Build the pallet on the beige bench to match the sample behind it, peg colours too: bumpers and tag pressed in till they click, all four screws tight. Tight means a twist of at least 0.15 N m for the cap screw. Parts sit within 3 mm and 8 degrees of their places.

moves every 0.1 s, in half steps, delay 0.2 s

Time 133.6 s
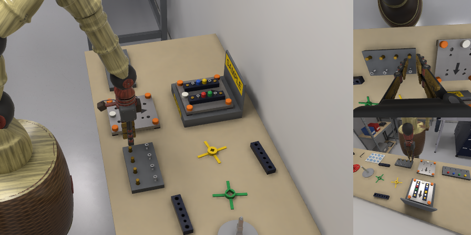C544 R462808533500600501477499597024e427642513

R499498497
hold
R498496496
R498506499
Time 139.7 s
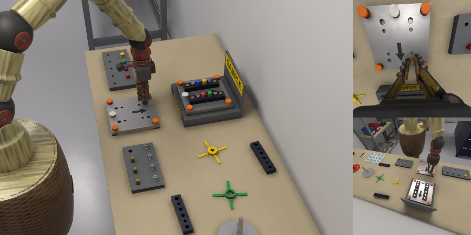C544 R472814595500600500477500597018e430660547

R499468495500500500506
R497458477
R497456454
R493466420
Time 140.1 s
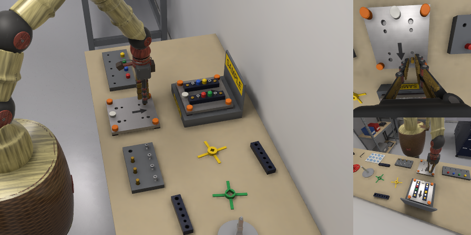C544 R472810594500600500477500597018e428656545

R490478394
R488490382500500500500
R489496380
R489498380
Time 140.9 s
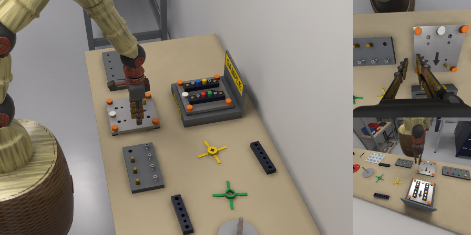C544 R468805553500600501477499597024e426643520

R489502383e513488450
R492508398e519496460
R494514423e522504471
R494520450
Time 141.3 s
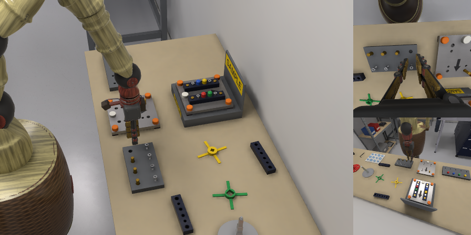C544 R466805529500600502477498597024e428640509

R496516475
R499510490
hold
hold
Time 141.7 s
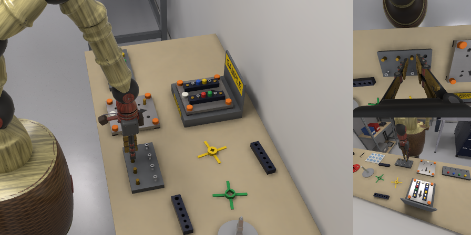C544 R465809520500600501477499597024e430642506

hold
R498512499
R498526499
R498528499
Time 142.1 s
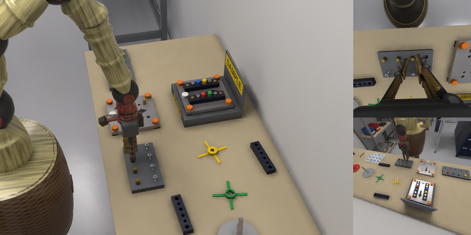C544 R465809520500600500477500597024e431643507

R501516498
R498506499
hold
hold
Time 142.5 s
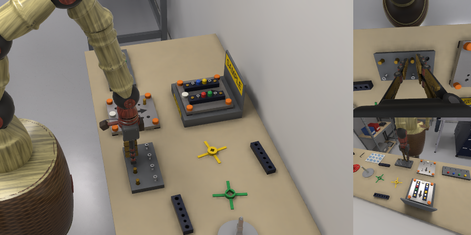C544 R465815520500600500477500597024e435646508

R499496497500500500476
hold
hold
hold
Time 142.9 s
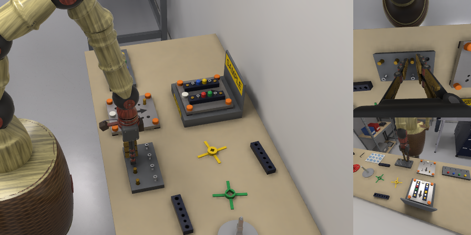C544 R465815520500600500477500597024e435646508

hold
hold
hold
hold
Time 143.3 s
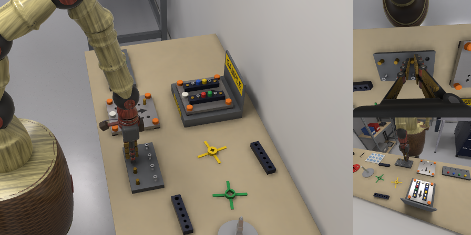C544 R465815520500600500477500597010e435646508

hold
hold
R499494497
R499480497
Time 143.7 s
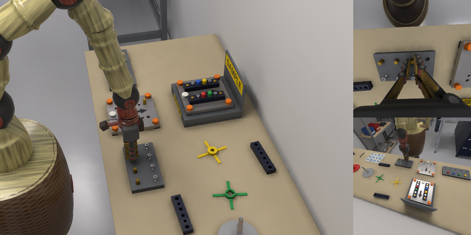C544 R465815520500600500477500597009e435646508

R498462499
R494446506
R490440517
R485444547
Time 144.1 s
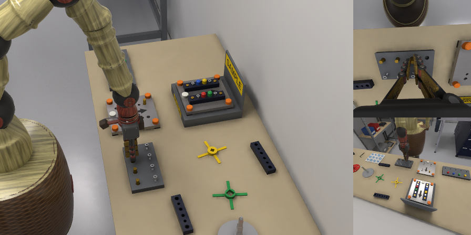C544 R465810521500600500477500597009e430641507

R477454575
R471472594
R470486600
R467494601
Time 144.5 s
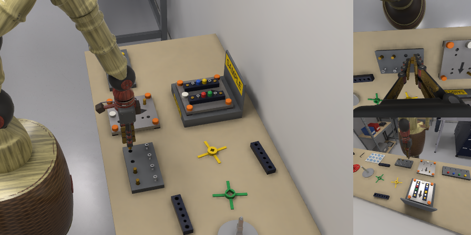C544 R461800532500600499477501597009e421636512

R467496601
R467498601
R464498602
R466498603
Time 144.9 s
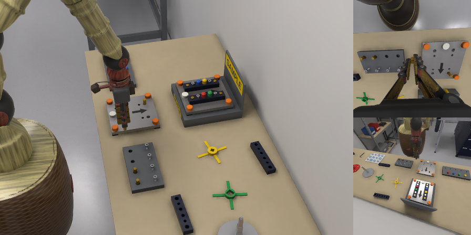C544 R455799552500600499477501597009e417638522

R466500603
R468508599
R469518593
R476532574
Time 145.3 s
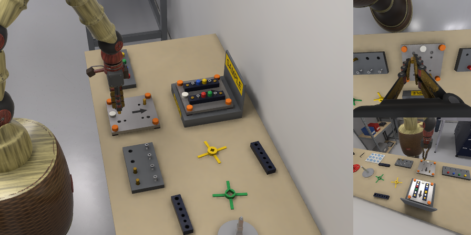C544 R449800574501600499477501597009e414641533

R484542548
R491538523
R496524507
R498510499
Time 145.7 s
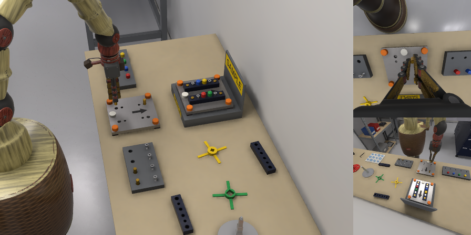C544 R445807588500600499477501597009e414648543

hold
hold
hold
R499502497
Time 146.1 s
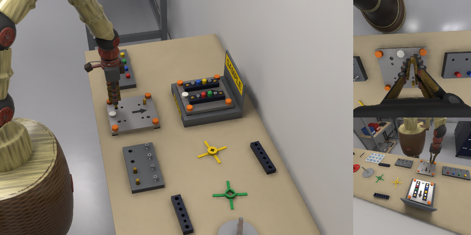C544 R445809588500600500477500597009e415649544

R498506496
R499508495
R499508497
R499508497
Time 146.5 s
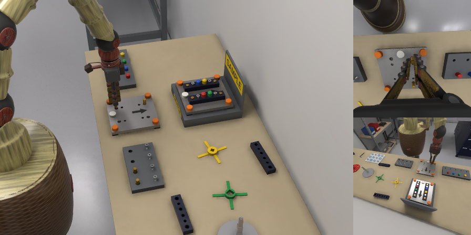C544 R445811588500600500477500597009e415650545

R498506499
R498506499
R498506499
hold
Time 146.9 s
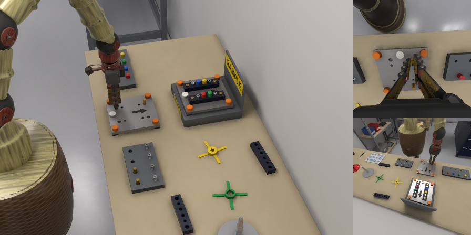C544 R445813588500600500477500597009e416651546

hold
R498500499502500501510
R499500497502500501509
hold
hold
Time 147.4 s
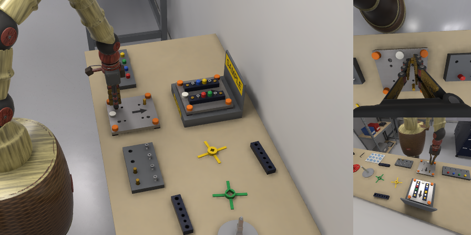C544 R445814588500600500477500597009e417652546

hold
R497498498
hold
hold
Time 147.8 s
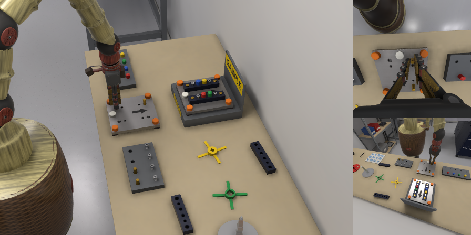C544 R445814588500600500477500597018e417652546

R499494497
R499482497
R500470496501500498506
R505460480
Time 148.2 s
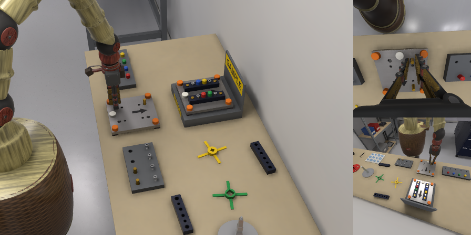C544 R445814588500600500477500597018e416651545

R511458458
R520466426
R527478402
R532490389497500501500
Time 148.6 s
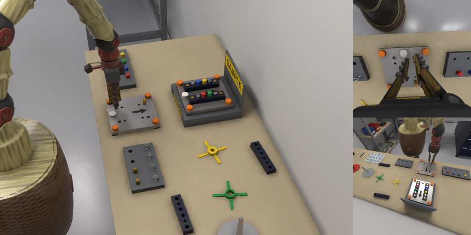C544 R446806582500600501477499597022e415645537

R532496389
R530500388
R530498388
R532496389
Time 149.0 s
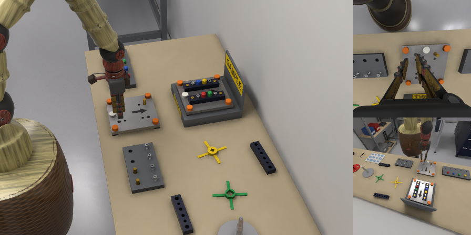C544 R453805561500600501477499597024e419641526

R530498388
R531498386
R531498386
R533500387
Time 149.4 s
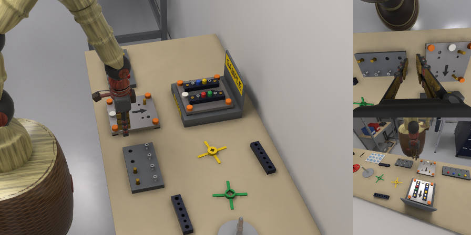C544 R459805538499600501477499597024e424640513

R531504391
R526508407
R519514428
R511518453
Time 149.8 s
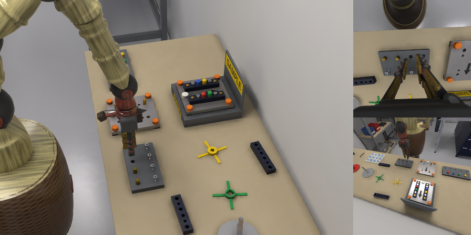C544 R466805516500600502477498597024e428640501

R505516475
R501508491
R499502497
hold
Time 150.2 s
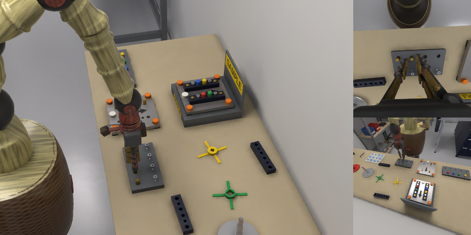C544 R468809508499600501477499597024e432642499

hold
hold
hold
hold
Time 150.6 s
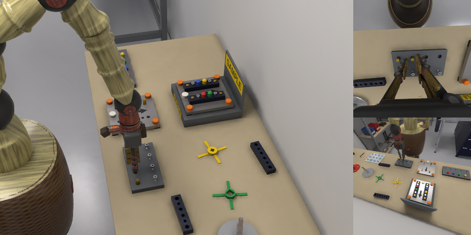C544 R468809508500600500477500597024e432642499

R501498498
hold
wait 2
R497512498
R498526499
